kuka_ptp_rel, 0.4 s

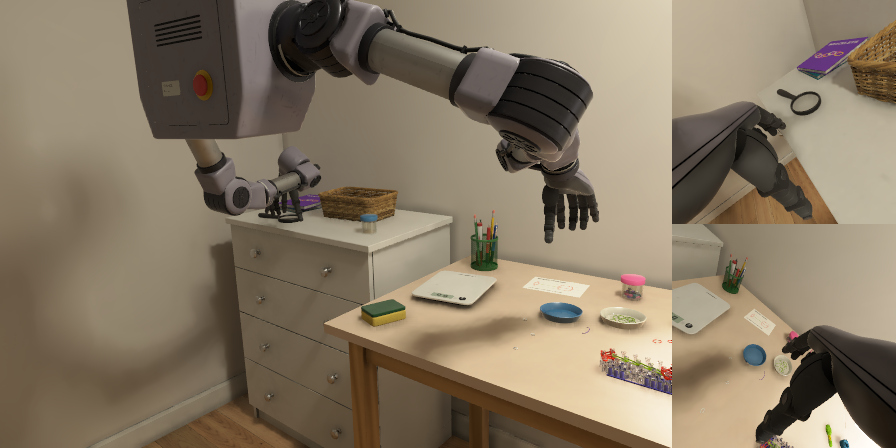R joints -27 70 121 36 -46 42, 425 -456 257, 0 0 -100, 100 0 0, 96, tips 15 -12 123, 26 105 124, 5 106 125, -16 106 122, -40 102 103. L joints 21 6 75 -31 -77 79, 572 421 179, 17 2 -98, -26 -96 -6, 96, tips 15 12 123, 26 -105 124, 5 -106 125, -16 -106 122, -40 -102 103. Torso joints 628. Base. Camera -642 -766 537, 75 62 -23, 62 -78 -6

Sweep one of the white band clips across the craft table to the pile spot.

R: PTP_REL {A1 -1.90, A2 2.89, A3 -0.36, A4 -0.47, A5 2.44, A6 2.67}
L: PTP_REL {A1 -0.05, A2 -0.45, A3 -0.02, A4 -0.28, A5 -0.01, A6 0.16}
SET_base({forward 2.3, left 43.7, turn_left 8.83})
